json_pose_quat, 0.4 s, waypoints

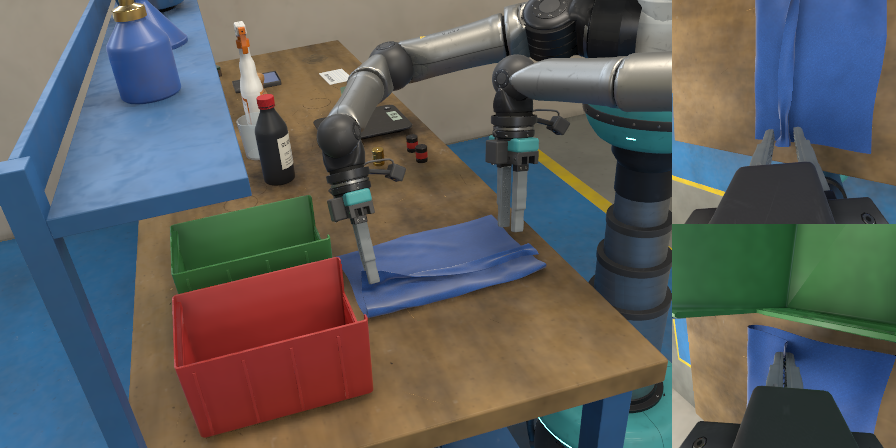R 469 -326 24, 32 35 -88, -60 -65 -47, 2. L 299 -157 62, 30 8 -95, -57 -78 -25, 26. Camera 1175 119 622, -70 -50 -51, -52 85 -12
{"right": {"position": [0.469, -0.326, 0.024], "rotation": [0.226, -0.903, 0.353, -0.090], "gripper": 0.002}, "left": {"position": [0.299, -0.157, 0.062], "rotation": [0.089, -0.935, 0.317, -0.129], "gripper": 0.026}}

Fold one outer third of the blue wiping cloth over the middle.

{"right": {"rotation": [0.193, -0.911, 0.357, -0.075], "gripper": 0.000}, "left": {"position": [0.305, -0.152, 0.078], "rotation": [0.038, -0.967, 0.232, -0.101]}}
